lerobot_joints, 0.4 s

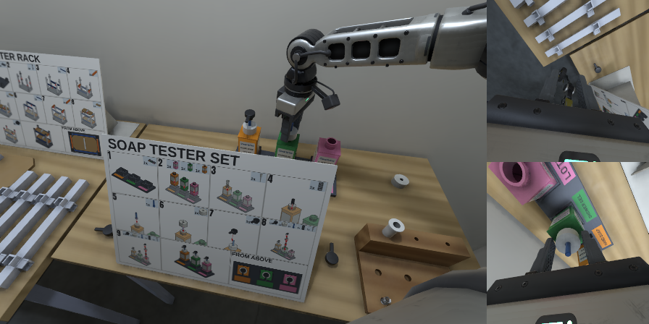R joints 98 45 -114 83 -82 73 0, 507 -275 148, 0 0 -100, -59 81 0, 46. L joints 103 69 -99 96 -85 93 -133, 439 381 253, 0 0 -100, 35 -94 0, 32. Torso joints 486. Base. Head -17 49. Camera 115 -23 536, 63 -20 -75, -30 -96 0
{"right_j1.pos": 97.9, "right_j2.pos": 44.9, "right_j3.pos": -114.2, "right_j4.pos": 83.3, "right_j5.pos": -82.1, "right_j6.pos": 72.6, "right_j7.pos": 0.1, "right_grip.pos": 42, "left_j1.pos": 103.3, "left_j2.pos": 68.7, "left_j3.pos": -99.0, "left_j4.pos": 95.7, "left_j5.pos": -84.7, "left_j6.pos": 93.2, "left_j7.pos": -132.9, "left_grip.pos": 29, "t1.pos": 485.6, "forward.pos": 0.0, "left.pos": 0.0, "turn_left.pos": 0.0, "pan.pos": -17.2, "tilt.pos": 48.7}

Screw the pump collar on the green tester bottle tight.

{"right_j1.pos": 96.6, "right_j2.pos": 45.3, "right_j3.pos": -112.4, "right_j4.pos": 83.5, "right_j5.pos": -83.4, "right_j6.pos": 73.1, "right_j7.pos": -48.9, "right_grip.pos": 42, "left_j1.pos": 103.2, "left_j2.pos": 68.8, "left_j3.pos": -99.0, "left_j4.pos": 95.8, "left_j5.pos": -84.8, "left_j6.pos": 93.0, "left_j7.pos": -132.9, "left_grip.pos": 29, "t1.pos": 486.9, "forward.pos": 0.0, "left.pos": 0.0, "turn_left.pos": 0.0, "pan.pos": -17.2, "tilt.pos": 48.7}
